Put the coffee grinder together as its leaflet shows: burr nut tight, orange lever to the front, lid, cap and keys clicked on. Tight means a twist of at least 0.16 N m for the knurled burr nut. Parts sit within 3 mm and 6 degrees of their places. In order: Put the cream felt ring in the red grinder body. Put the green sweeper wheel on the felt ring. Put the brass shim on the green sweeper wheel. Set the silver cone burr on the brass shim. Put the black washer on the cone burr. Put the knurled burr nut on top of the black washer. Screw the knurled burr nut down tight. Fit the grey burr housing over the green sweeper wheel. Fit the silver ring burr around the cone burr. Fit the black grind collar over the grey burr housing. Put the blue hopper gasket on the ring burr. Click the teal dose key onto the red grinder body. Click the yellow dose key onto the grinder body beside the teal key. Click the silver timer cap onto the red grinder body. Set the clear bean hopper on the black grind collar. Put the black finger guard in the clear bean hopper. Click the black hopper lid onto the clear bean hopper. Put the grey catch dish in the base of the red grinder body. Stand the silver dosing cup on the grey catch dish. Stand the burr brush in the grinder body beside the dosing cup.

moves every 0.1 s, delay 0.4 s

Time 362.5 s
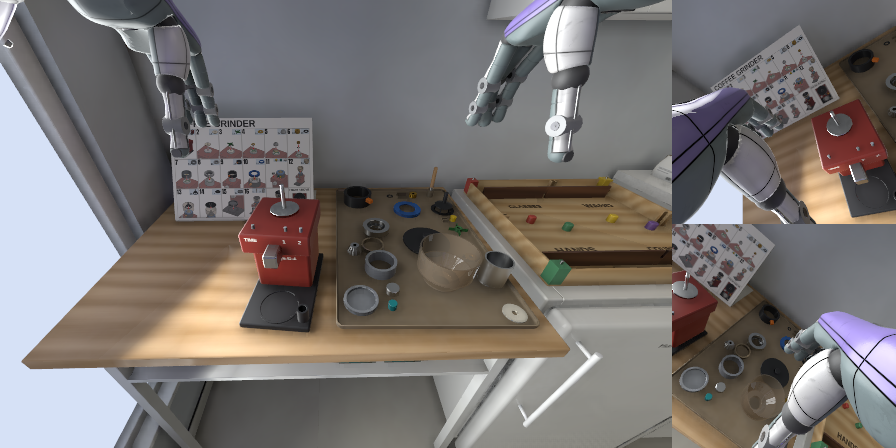C535 R544522319500600500485500599096t515488623i521606624m504606625r487607622e604484244 L460524327500600500515500401096t515512623i521394624m504394625r487393622e410522278 E491535

hold
R500497500 L500497500
R500491499e501493499 L500491499e501492499
R500483498501500500500e501485498 L500483498501500500500e501484497
R500477499e500478497 L501476498e502478496
R500473499501500500500e498476496 L500472499e505477497
R500474499e498476496 L500474500501500500500e506479498
R500475499e499476496 L500475499e505480497
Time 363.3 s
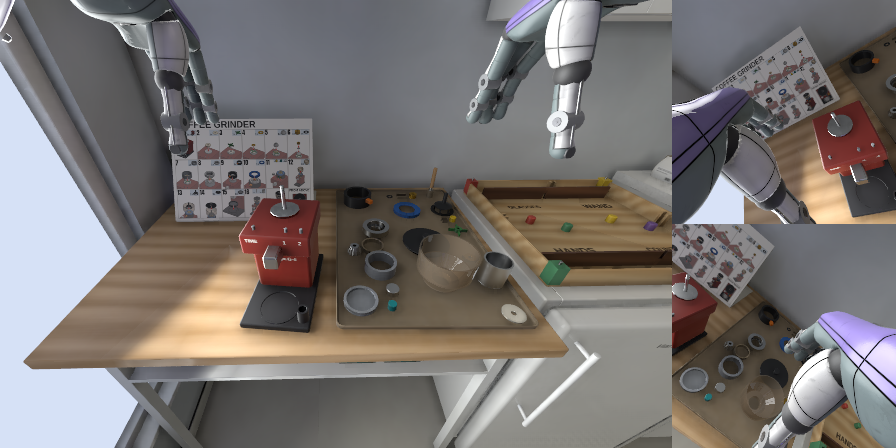C535 R544520319500600501485499599096t515488623i521606624m504606625r487607622e604484244 L460523328500600501515501401096t515512623i521394624m504394625r487393622e410521278 E491535

R501478499e499475496 L500478499e504481496
R500477499e499474494 L500477499e505479495
R500480499501500500500e498474494 L500479499e504480494
R500480499e498474494 L500479499e505481493
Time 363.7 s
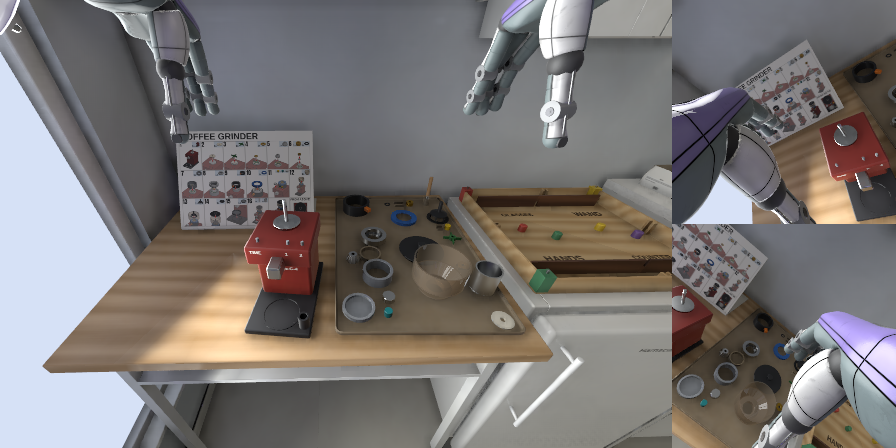C535 R544519322500600502485498599096t515488623i521606624m504606625r487607622e602483246 L459521331500600502515502401096t515512623i521394624m504394625r487393622e411522281 E491535

R500479499e498474494 L500479499501500500500e505481492
R500478500e496473494 L501479499e506480491
R500480500e495474494 L500481500e507482490
R500484501e495475495 L500484501499500500500e509484490
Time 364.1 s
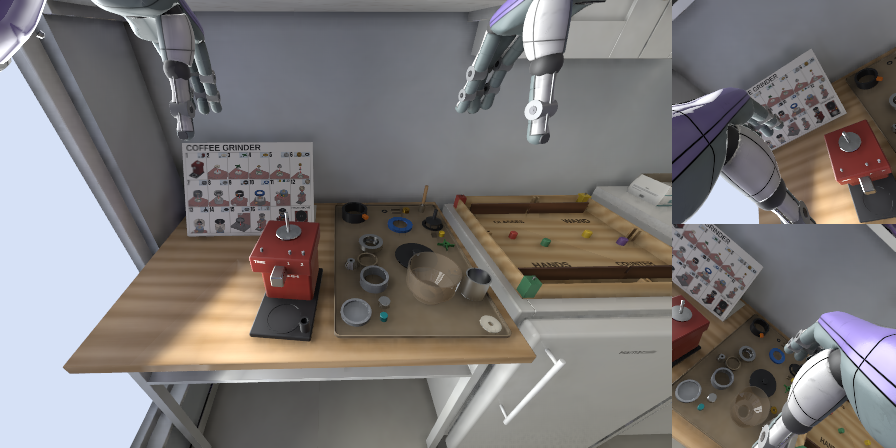C535 R543520326500600502485498599096t515488623i521606624m504606625r487607622e601484249 L459522335500600502515502401096t515512623i521394624m504394625r487393622e412524283 E491535

R500487502499500500500e493476496 L500488503e511486488
R500494504e493480498 L499496504499500500500e510492489
R499503505498500500500e494491503 L499505505498500500500e508502496
R499506504
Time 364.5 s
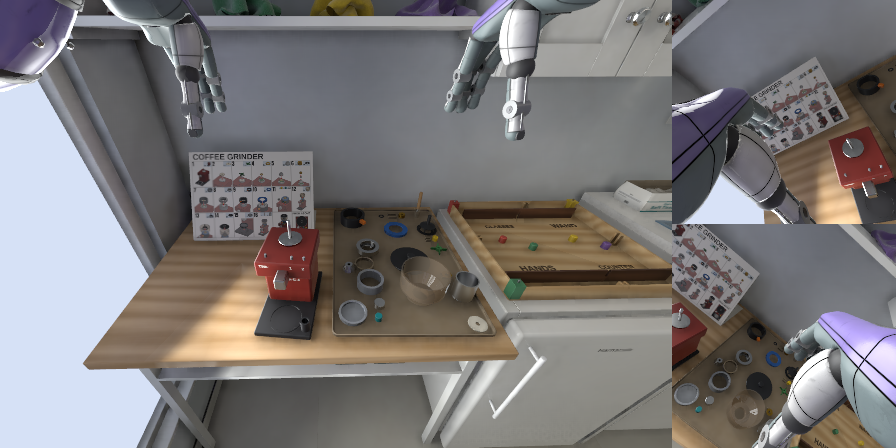C535 R542521333500600502485498599096t515488623i521606624m504606625r487607622e598483254 L458523342500600503515502401096t515512623i521394624m504394625r487393622e414526287 E491535

R500502502 L500502502
hold
hold
hold
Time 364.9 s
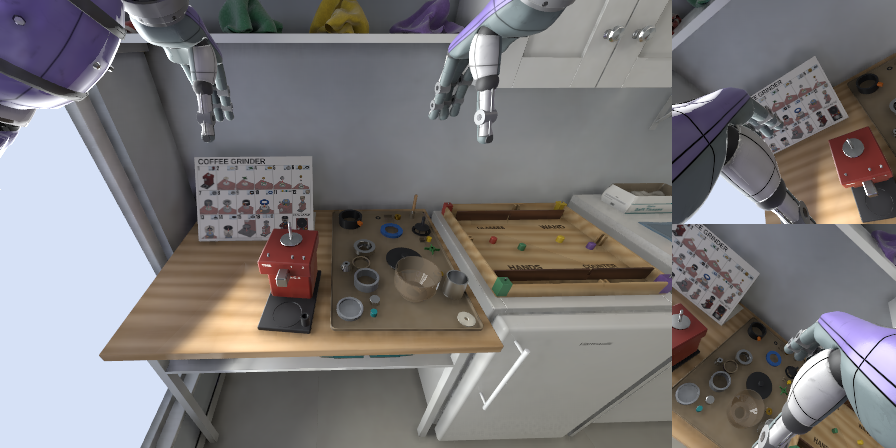C535 R540526343500600499485501599096t515488623i521606624m504606625r487607622e594481262 L456529351500600499515499401096t515512623i521394624m504394625r487393622e417530291 E491535

R500499499500501501500
R499500498499502504500
R499500496498504508500
R498500494496507513500e506502494
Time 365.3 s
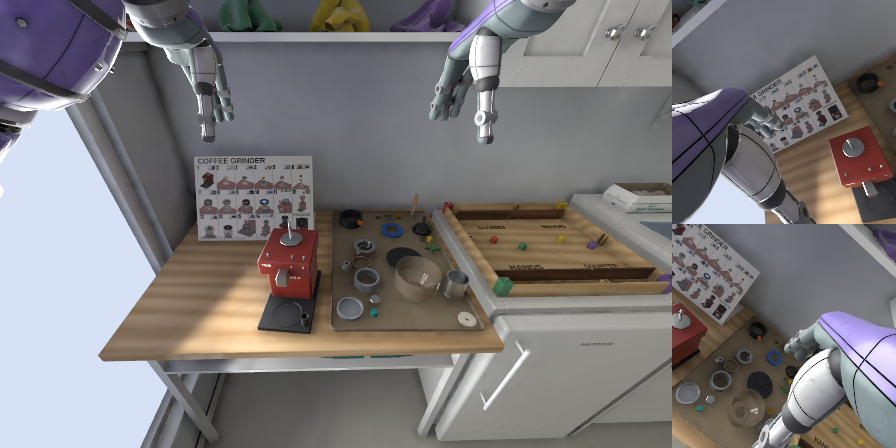C535 R541525342500600500485500599096t515488623i521606624m504606625r487607622e594481262 L456528351500600500515500401096t515512623i521394624m504394625r487393622e417529291 E491535

R497500492494510517500e507502491
R495498491492512521500e509505492
R494498491490514526500e512508491
R493494491489517531500e515510488
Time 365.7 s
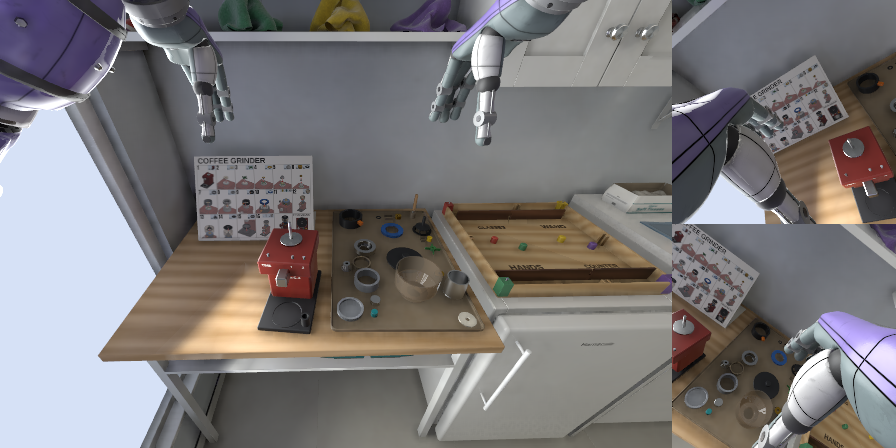C535 R540526341492600498489501599096t515488623i521606624m504606625r487607622e596482261 L456528351500600500515500401096t515512623i521394624m504394625r487393622e417529290 E491535

R493491491486520534500e516511487
R493488491483522538500e516513488 L500499499
R495483494480523541500e518516487
R498479497477524544500e518519488
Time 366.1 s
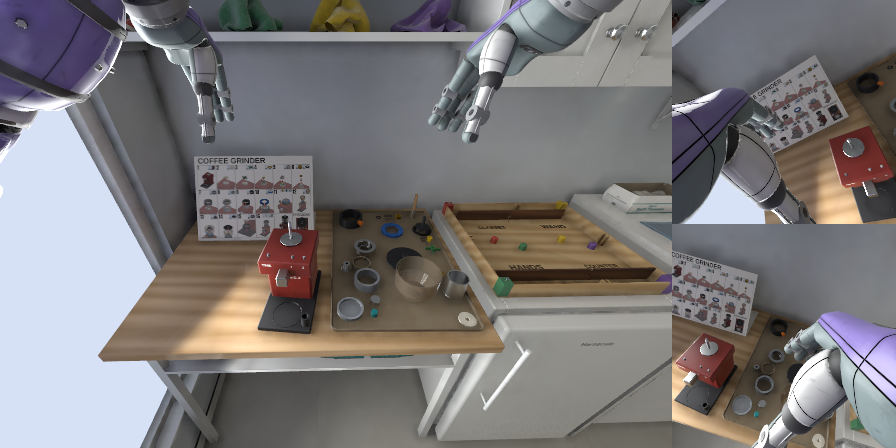C535 R536524336452587490508516598096t515488623i521606624m504606625r487607622e601485256 L456528351500600500515500401096t515512623i521394624m504394625r487393622e417529290 E491535

R501477499473524548500e519521488
R506475502469524551500e519524489
R512473506464524554500e519526489
R518479510460522555500e517528492
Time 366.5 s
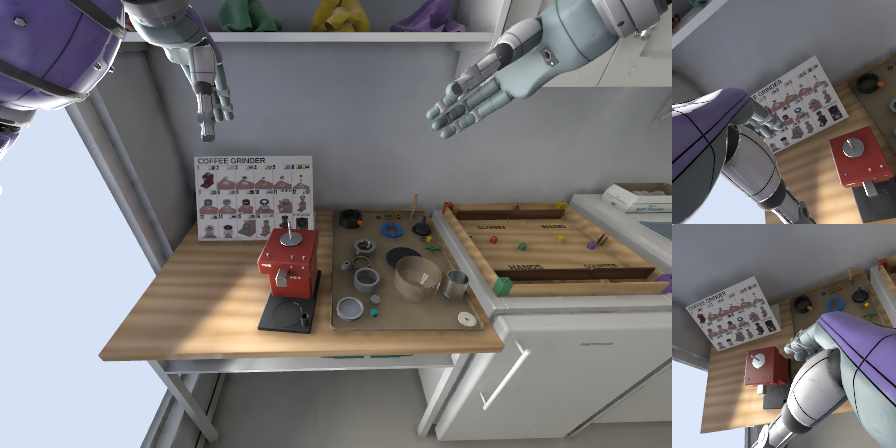C535 R532516334409541495519553583096t515488623i521606624m504606625r487607622e608491250 L456528351500600500515500401096t515512623i521394624m504394625r487393622e417529290 E491535

R522482513457519557500e516529493
R525491516454516558500e515531496
R526500517450512559500e513532499
R525511518446509561500
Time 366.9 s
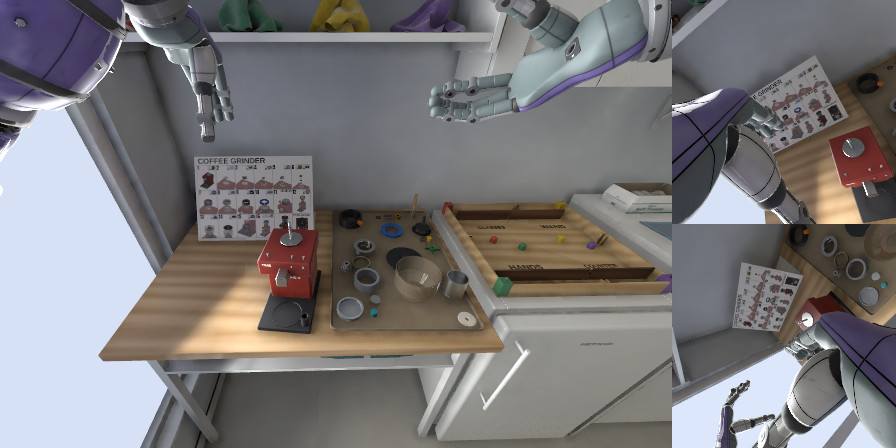C535 R536503338409470528483590541096t515488623i521606624m504606625r487607622e616502246 L456528351500600500515500401096t515512623i521394624m504394625r487393622e417529291 E491535

R519521518444505561500
R512531517444502559500
R504543516442500558500
R493552514441499554500
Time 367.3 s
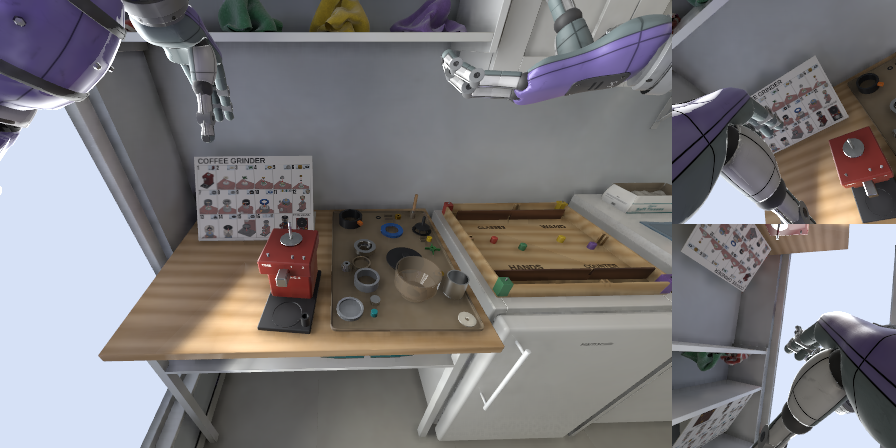C535 R548500346454447571423563496096t515488623i521606624m504606625r487607622e621512245 L456528351500600500515500401096t515512623i521394624m504394625r487393622e417529290 E491535

R482560510441499547500
R479570509446502531500
R482576507456504510500e494530524
R486578502464501493500e493522523
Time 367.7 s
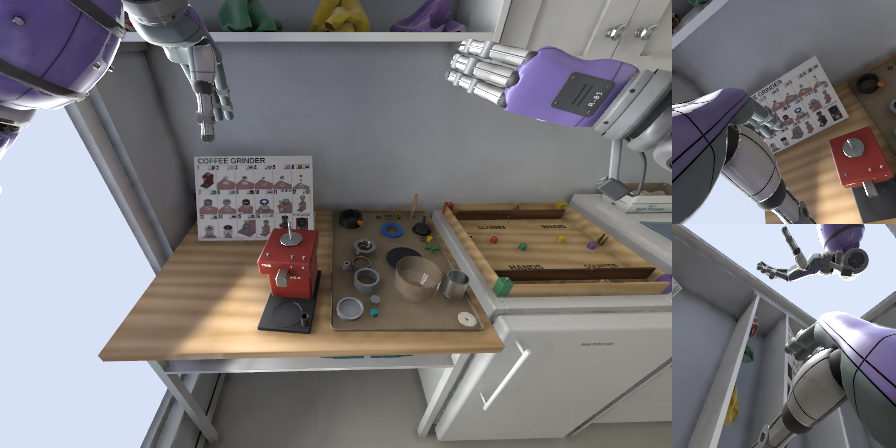C535 R552521355483509598410459488096t515488623i521606624m504606625r487607622e624530250 L456527351500600500515500401096t515512623i521394624m504394625r487393622e417529291 E491535

R486571492470496485500e492516522
R484569481472491483500e491515522
R484558474475488483500e490513521
R485552469476485482500e489511522
